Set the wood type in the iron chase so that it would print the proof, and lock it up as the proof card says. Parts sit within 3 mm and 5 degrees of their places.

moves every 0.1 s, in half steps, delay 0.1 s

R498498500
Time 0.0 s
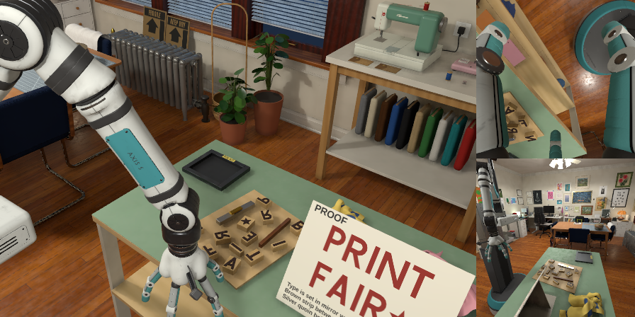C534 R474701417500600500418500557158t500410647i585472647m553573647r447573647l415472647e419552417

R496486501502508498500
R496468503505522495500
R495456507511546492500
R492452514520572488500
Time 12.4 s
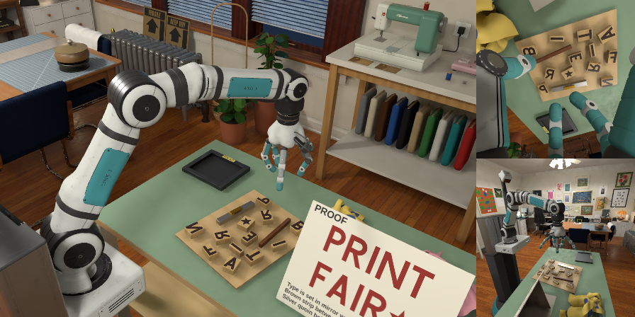C534 R534683516500600500413500549054t500449646i611464629m516522647r484522647l389464629e449603463

R483582572495510495500
R481592583495512493500
R481592583497512492500
R480594581497512492500
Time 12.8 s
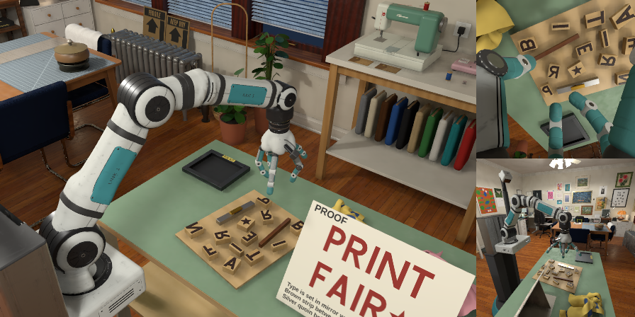C534 R530701532503600495417505555053t500449646i612464629m516522647r484522647l389464629e453611475

R480596579497512492500
R482594579497512492500
R484594578497512492500
R484596578497512492500
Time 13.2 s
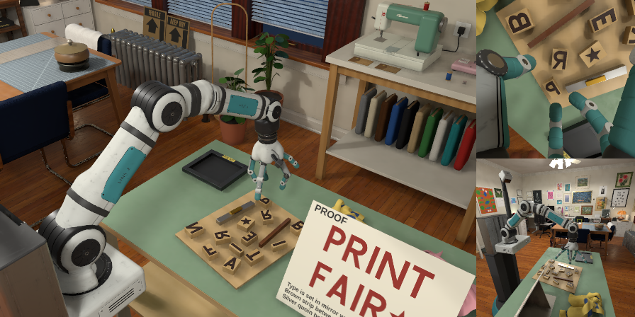C534 R527722550508599491423512562053t500449646i611464629m516522647r484522647l389464629e457624489

R485596576499510492500
R488572557499508494500
R490542534499506496500
R494514513
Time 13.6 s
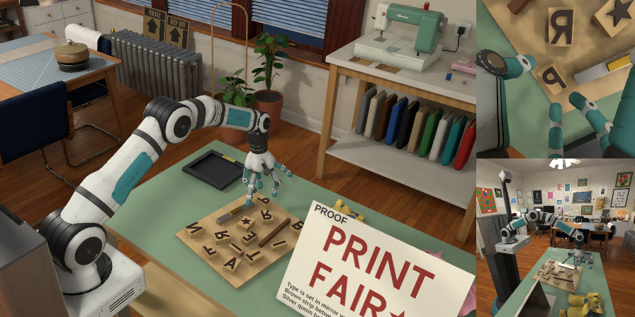C534 R524740565511599488428517568053t500449646i611464629m516522647r484522647l389464629e458638499

hold
hold
R502498498
hold
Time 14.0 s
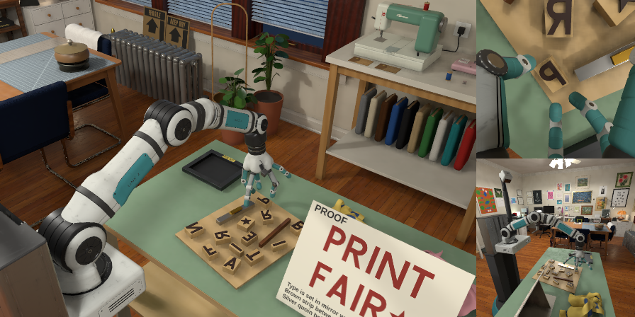C534 R523741566512599488429517568053t500449646i611464629m516522647r484522647l389464629e458638500

R500500498
R500512498
R502524498502500500500
R502532498
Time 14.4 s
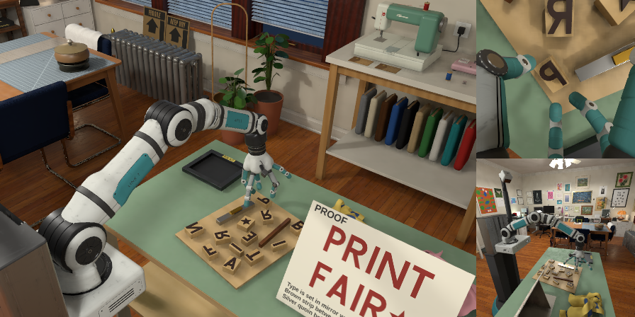C534 R523743566512599488429517568053t500449646i611464629m516522647r484522647l389464629e458640500

R499534496
R499528496
R500518498
R500508498
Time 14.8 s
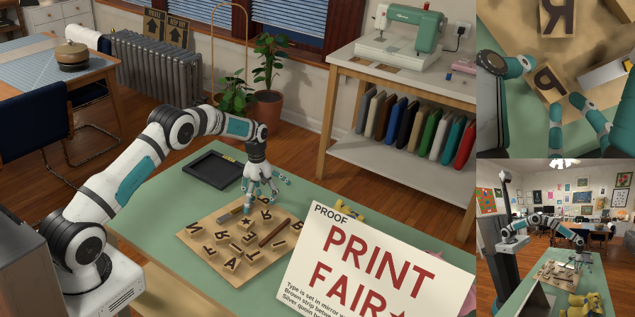C534 R523750566512599489429517568053t500449646i611464629m516522647r484522647l389464629e459643501

hold
hold
Rt500510500m496495500r504495500
hold
Rm496495500r504495500
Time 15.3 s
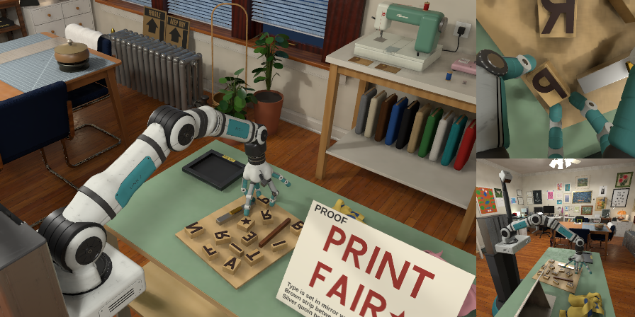C534 R523751566512599489429517568047t500454647i611464629m514520647r486520647l389464629e459643501

Rt500507500m497494500r503494500
Rt500510499
Rt500513498m498493500r502493500
Rt500516496m498492499r502492499
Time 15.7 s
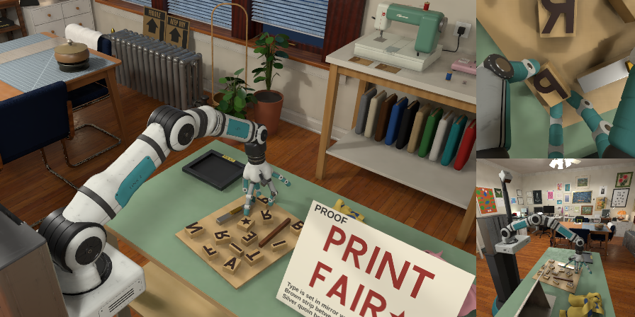C534 R523750566512599489429516568043t500456648i611464629m512519649r488519649l389464629e459643501

Rt500518495m497490498r503490498
Rt500520493m496487495r504487495
hold
hold
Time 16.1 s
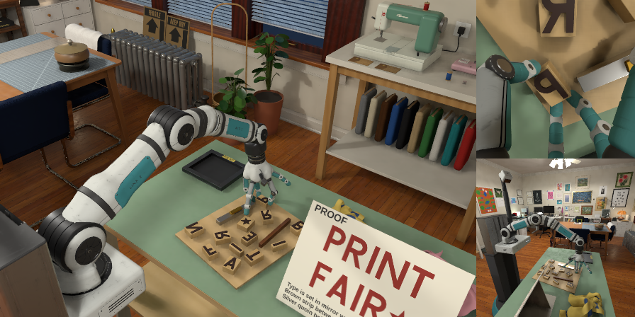C534 R523750566512599489429516568042t500457648i611464629m512518650r488518650l389464629e459643501

R499490496t500503499
R499474496t500504498
R499458496t500507497
R498450498500498500500t500514496
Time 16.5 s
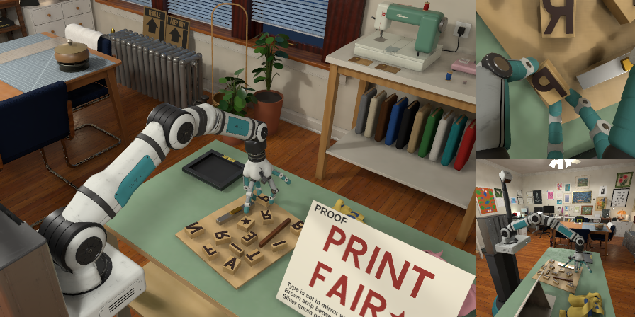C534 R523746566512599489429516568041t500452648i611464629m512514649r488514649l389464629e458640500

R492454510500486502500t500520494
R484466525501472504500t500525492m497490496r503490496
R471482552501444508500
R459494575502420510500
